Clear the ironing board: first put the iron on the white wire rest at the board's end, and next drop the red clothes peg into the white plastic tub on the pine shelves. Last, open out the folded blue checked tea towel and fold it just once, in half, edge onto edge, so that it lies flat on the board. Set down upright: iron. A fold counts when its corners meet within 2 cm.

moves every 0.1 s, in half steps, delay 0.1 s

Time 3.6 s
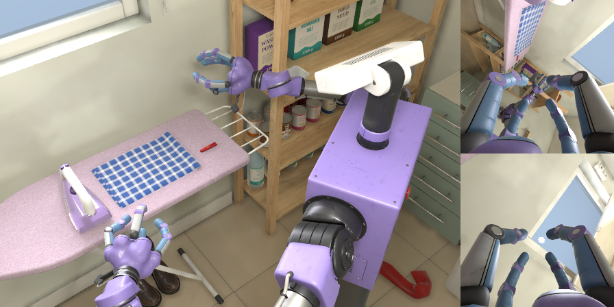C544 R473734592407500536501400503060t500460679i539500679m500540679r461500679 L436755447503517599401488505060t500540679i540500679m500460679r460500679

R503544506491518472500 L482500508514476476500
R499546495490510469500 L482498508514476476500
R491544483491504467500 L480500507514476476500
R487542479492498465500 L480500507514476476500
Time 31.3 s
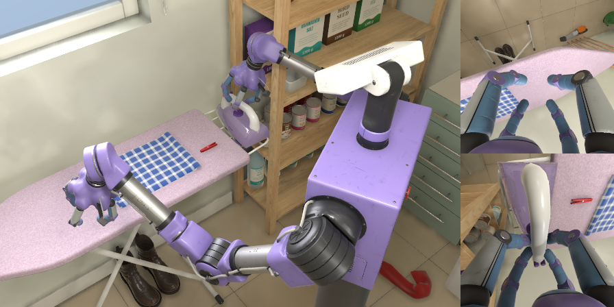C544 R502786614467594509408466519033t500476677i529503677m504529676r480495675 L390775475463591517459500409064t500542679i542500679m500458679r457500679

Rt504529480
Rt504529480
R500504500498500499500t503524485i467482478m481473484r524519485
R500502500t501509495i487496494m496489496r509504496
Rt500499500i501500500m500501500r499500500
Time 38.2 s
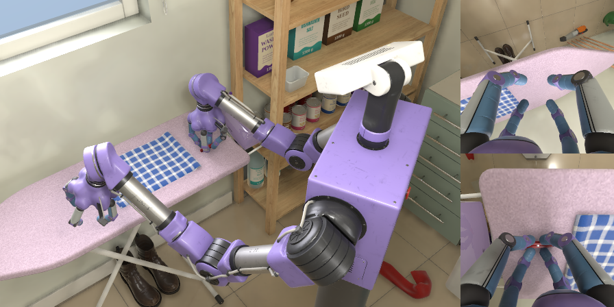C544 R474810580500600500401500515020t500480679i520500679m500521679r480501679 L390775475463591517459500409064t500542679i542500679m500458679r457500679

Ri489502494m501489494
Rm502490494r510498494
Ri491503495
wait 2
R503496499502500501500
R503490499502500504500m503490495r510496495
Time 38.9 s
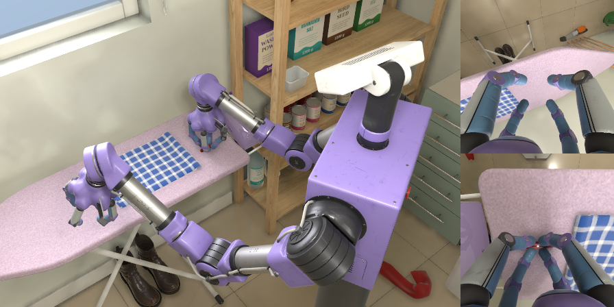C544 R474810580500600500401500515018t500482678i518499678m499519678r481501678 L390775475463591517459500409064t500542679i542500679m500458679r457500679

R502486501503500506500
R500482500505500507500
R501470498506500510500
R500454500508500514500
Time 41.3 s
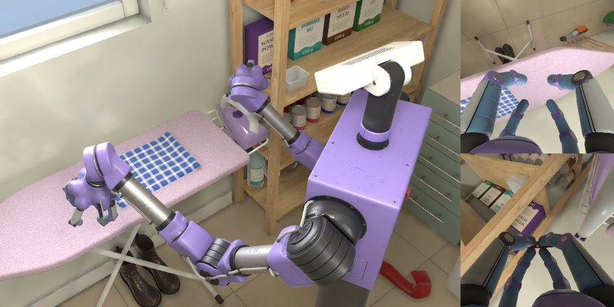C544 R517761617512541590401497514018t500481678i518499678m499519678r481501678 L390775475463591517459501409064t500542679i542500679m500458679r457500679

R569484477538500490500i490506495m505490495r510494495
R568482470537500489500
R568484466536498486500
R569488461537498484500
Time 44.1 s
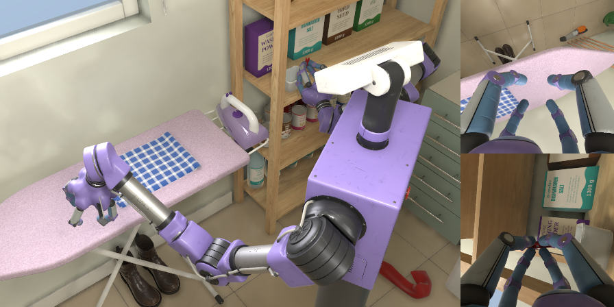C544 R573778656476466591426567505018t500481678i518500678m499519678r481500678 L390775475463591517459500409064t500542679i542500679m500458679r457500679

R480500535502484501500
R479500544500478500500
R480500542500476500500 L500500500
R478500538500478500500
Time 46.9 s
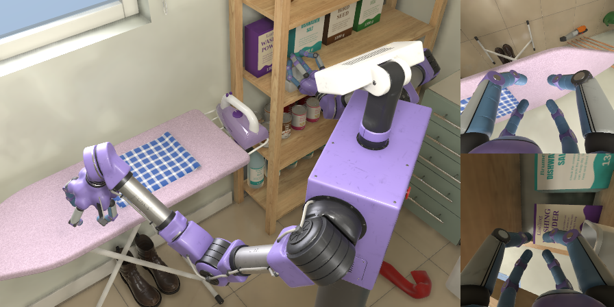C544 R564778671452466581427567485038t500471679i529500679m500529679r471500679 L390775475463591517459500409064t500542679i542500679m500458679r457500679

hold
R506498485500506500500t500497500i503500500m500503500r497500500
R516498468502516501500
R523500453500524500500
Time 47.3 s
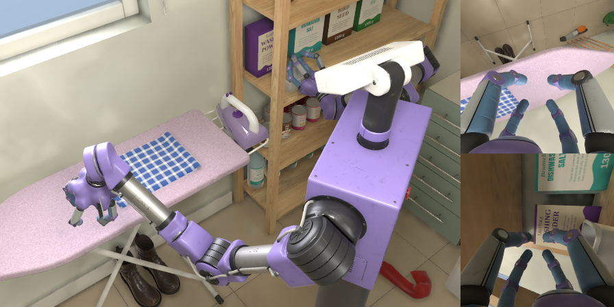C544 R565777669455466583426567487041t500470679i530500679m500530679r470500679 L390775475463591517459500409064t500542679i542500679m500458679r457500679

R529500445500528500500
R533504431502532497500
R537508420504536493500
R535514416507534488500
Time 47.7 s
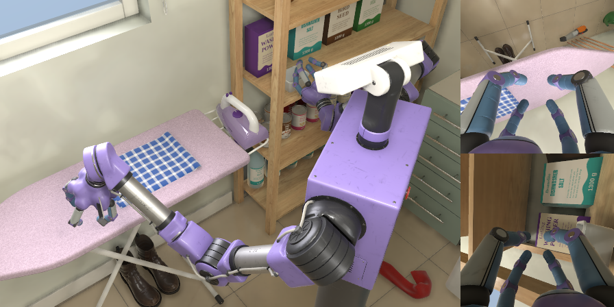C544 R573779656473466590427568504044t500468679i532500679m500532679r468500679 L390775475463591517459501409064t500542679i542500679m500458679r457500679

R527516421509530484500
R520516426506530485500
R511512430501534487500
R499510435496534491500
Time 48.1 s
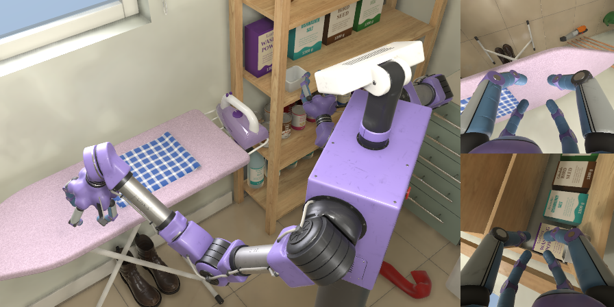C544 R579782639492465593438575523044t500468679i532500679m500532679r468500679 L390775475463591517459501409064t500542679i542500679m500458679r457500679

R489510438490532494500
R476510442483528497500
R463506444478524499500
R449498445471518502500
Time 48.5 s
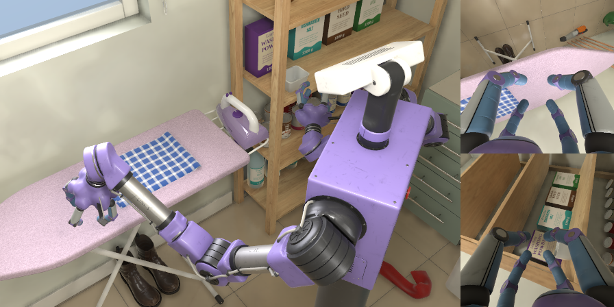C544 R576784626514474596448580529044t500468679i532500679m500532679r468500679 L390775475463591517459500409064t500542679i542500679m500458679r457500679

R437488445467510504500
R432470447469498505500
R431454448472488505500
R434438450476484502500
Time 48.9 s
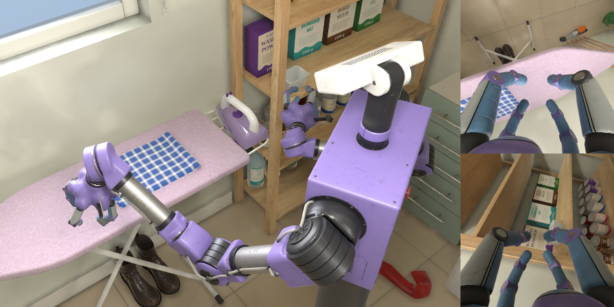C544 R562781614519498598447584512044t500468679i532500679m500532679r468500679 L390775475463591517459500409064t500542679i542500679m500458679r457500679

R440426456479480500500
R446416466484480495500
R450416478486484492500
R448432498485494487500
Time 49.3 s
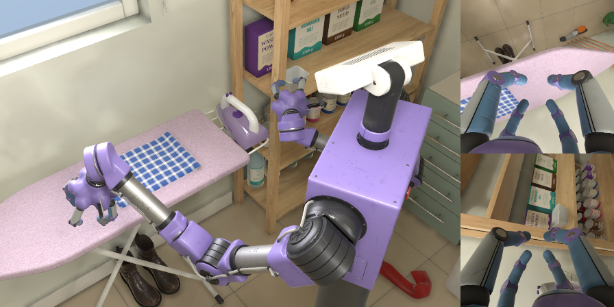C544 R549765606507513599449586493044t500468679i532500679m500532679r468500679 L390775475463591517459500409064t500542679i542500679m500458679r457500679

R443454518482500480500
R435478532478502478500
R431494536476504482500
R420502535473502482500
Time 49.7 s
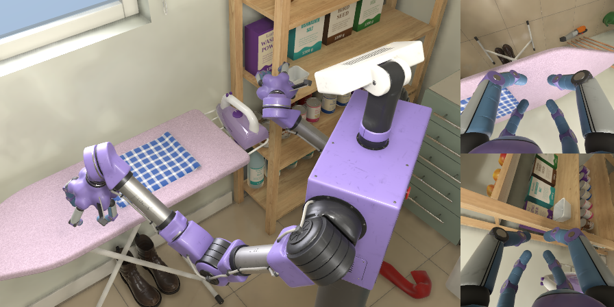C544 R536757610510527596461590479044t500468679i532500679m500532679r468500679 L390775475463591517459500409064t500542679i542500679m500458679r457500679

R407504529469496482500
R399502523468492484500
R396502516469488486500
R394500508472484488500
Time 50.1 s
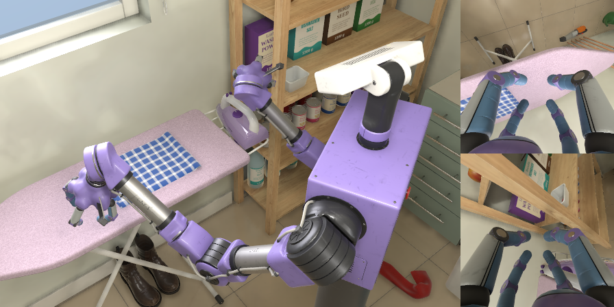C544 R516758615512547588474587458044t500468679i532500679m500532679r468500679 L390775475463591517459500409064t500542679i542500679m500458679r457500679

R396496500474480489500
R394494492474478489500
R394492487475476490500
R397492482476474493500
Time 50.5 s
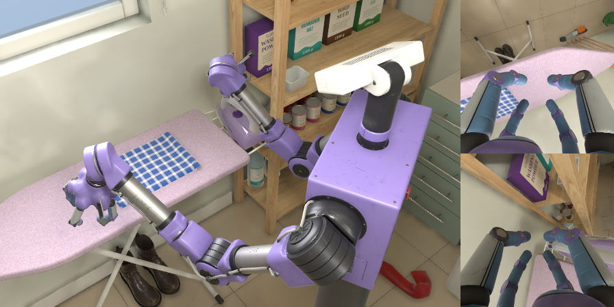C544 R492758615506563578490578438044t500468679i532500679m500532679r468500679 L390775475463591517459500409064t500542679i542500679m500458679r457500679

R399492474476472493500
R401492468478472494500
R401492464480470495500
R404496458481470496500
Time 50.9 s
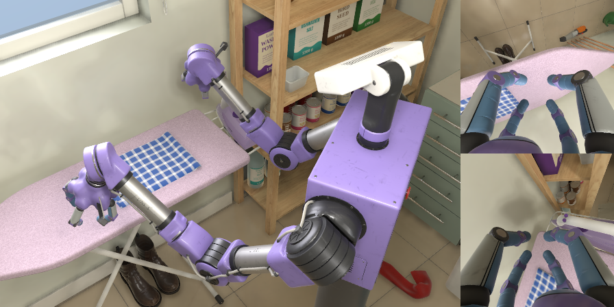C544 R470757608495575566508566425044t500468679i532500679m500532679r468500679 L390775475463591517459500409064t500542679i542500679m500458679r457500679

R409498454481468496500
R411500446481468496500
R414502441480468498500
R418508439479468500500
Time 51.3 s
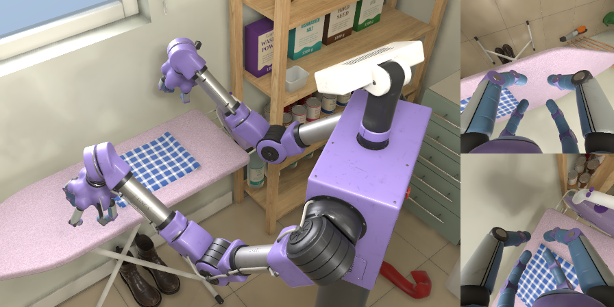C544 R449757597485584552529554421044t500468679i532500679m500532679r468500679 L390775475463591517459500409064t500542679i542500679m500458679r457500679

R422512434479468500500
R427518430479470500500
R430522425478470501500
R436528424477472503500
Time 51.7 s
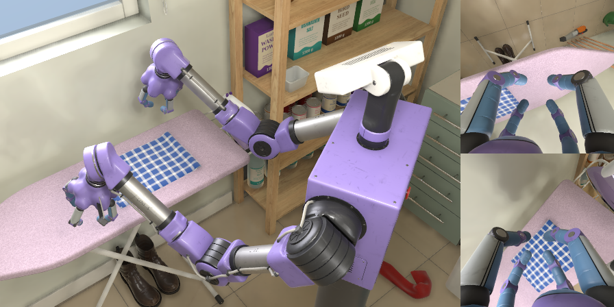C544 R432760581476591534548542423044t500468679i532500679m500532679r468500679 L390775475463591517459500409064t500542679i542500679m500458679r457500679

R442532420477472503500
R448536419476474505500
R453542417476476505500
R459546416474478506500
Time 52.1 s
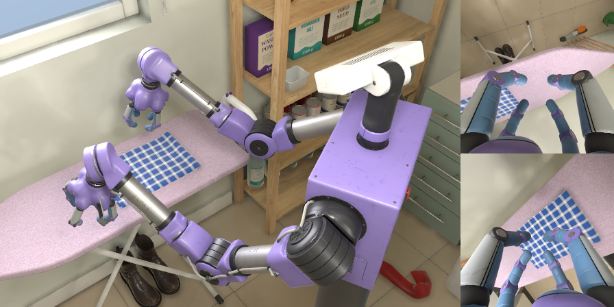C544 R419767563470594513563530428044t500468679i532500679m500532679r468500679 L390775475463591517459500409064t500542679i542500679m500458679r457500679

R463550416474480506500
R469554417472482505500
R475558416471484506500
R479560416468488507500
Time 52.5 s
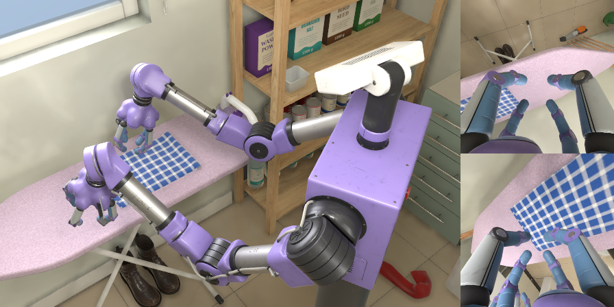C544 R411777543467594490573518434044t500468679i532500679m500532679r468500679 L390775475463591517459500409064t500542679i542500679m500458679r457500679

R484564417468490507500
R488564421468492507500
R493566424466494506500
R497556438471498506500
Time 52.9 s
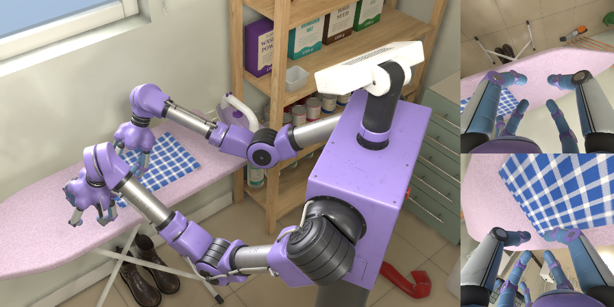C544 R408790524465587466577507437044t500468679i532500679m500532679r468500679 L390775475463591517459500409064t500542679i542500679m500458679r457500679

R500544456479500504500
R501524478487502502500
R501510494495502501500
hold
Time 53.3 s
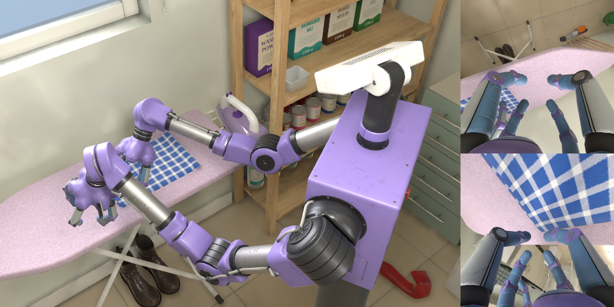C544 R407797516463581455577500437044t500468679i532500679m500532679r468500679 L390775475463591517459500409064t500542679i542500679m500458679r457500679

hold
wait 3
R500502500
hold
hold
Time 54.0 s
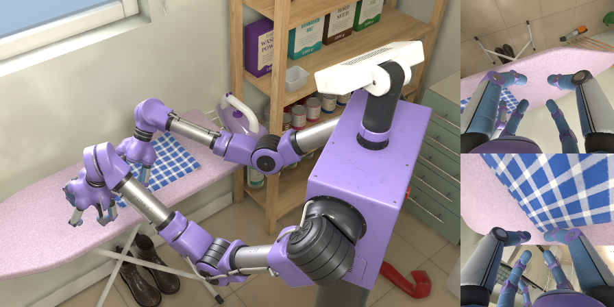C544 R407798516463581455577500436044t500468679i532500679m500532679r468500679 L390775475463591517459500409064t500542679i542500679m500458679r457500679

hold
Rt500486500i493500501m500493501r493500499
Ri485500494
Rt500485500i484500493m500493501r493500499
Rt500492500i484500492m500493500r490500500
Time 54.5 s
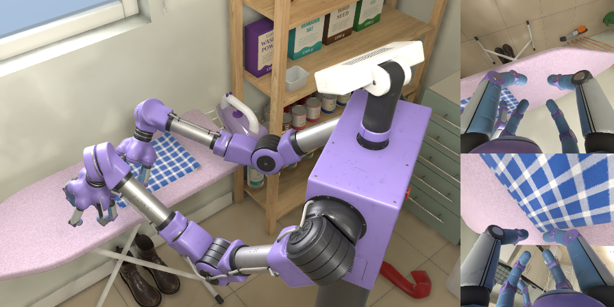C544 R407798516463581455577500436051t500458679i527500679m500528680r464500678 L390775475463591517459500409064t500542679i542500679m500458679r457500679

Ri485500491m500493500r489500501
Ri486500491m500493500r489500501
Ri486500490m500492500r488500501
Ri487500489m500492498r488500500
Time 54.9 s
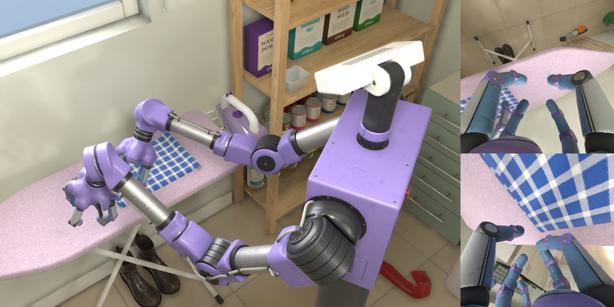C544 R407798516463581455577500436051t500450679i507500668m500521681r453500679 L390775475463591517459500409064t500542679i542500679m500458679r457500679

Ri487500489r490500500
Ri488500488m500496498
Ri489500488
Ri489500487
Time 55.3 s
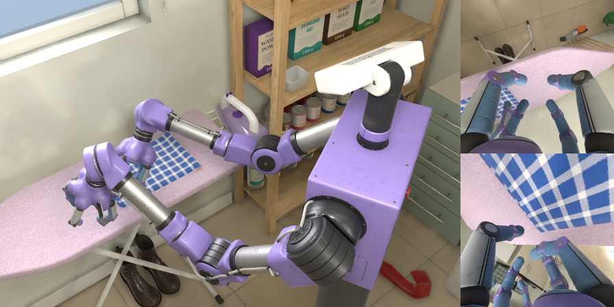C544 R407798516463581455577500436043t500450679i492500655m500513679r441500679 L390775475463591517459500409064t500542679i542500679m500458679r457500679

R500502500i490500487
R502516501i491500487
R502532501i492500486
R502540501i493500486
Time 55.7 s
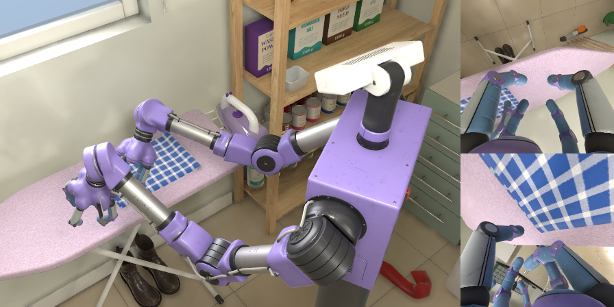C544 R407799516463581455577500436043t500450679i480500640m500513679r441500679 L390775475463591517459500409064t500542679i542500679m500458679r457500679

R502540501i495500489
R500532500i497500491
R500522500i499500493
R500516500i500500494
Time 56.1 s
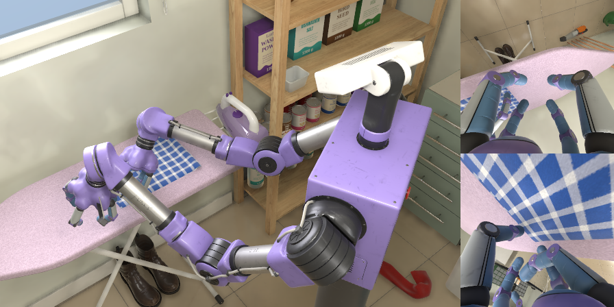C544 R408807516463581455577500437043t500450679i473500626m500513679r441500679 L390775475463591517459500409064t500542679i542500679m500458679r457500679

R502516501i500500494
Ri501500494
R500504500i501500494
Ri501500495
